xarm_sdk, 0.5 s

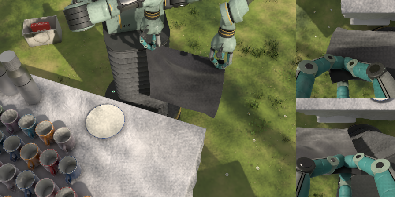R 301 47 334, 14 -9 -99, -86 -51 -8, 0, tips 0 -9 143, 4 2 142, -7 4 142. L 450 298 333, 15 -9 -98, -1 -100 9, 0, tips 0 1 145, 7 -5 143, -5 -9 145. Camera 1193 -54 1278, -56 4 -83, 15 99 -5
right.set_servo_cartesian([301.0, 47.0, 334.4, -175.3, -8.4, -60.2])
right.set_gripper_position(0)
right.move_thumb(0.0, -8.6, 142.8)
right.move_index(4.4, 1.6, 142.1)
right.move_middle(-6.9, 3.8, 142.3)
left.set_servo_cartesian([450.1, 298.1, 333.4, 174.9, -8.7, 0.5])
left.set_gripper_position(0)
left.move_thumb(0.0, 1.3, 145.4)
left.move_index(6.6, -4.7, 143.0)
left.move_middle(-5.1, -8.8, 144.8)

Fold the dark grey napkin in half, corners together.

right.set_servo_cartesian([301.0, 47.0, 334.5, -175.3, -8.4, -60.2])
right.set_gripper_position(120)
right.move_thumb(0.0, 11.0, 130.3)
right.move_index(-19.9, -12.0, 120.8)
right.move_middle(17.5, -10.5, 121.3)
left.set_servo_cartesian([450.0, 298.1, 333.4, 174.9, -8.7, 0.5])
left.set_gripper_position(186)
left.move_thumb(0.0, -23.7, 126.2)
left.move_index(-20.1, 11.2, 119.8)
left.move_middle(21.3, 11.9, 118.7)
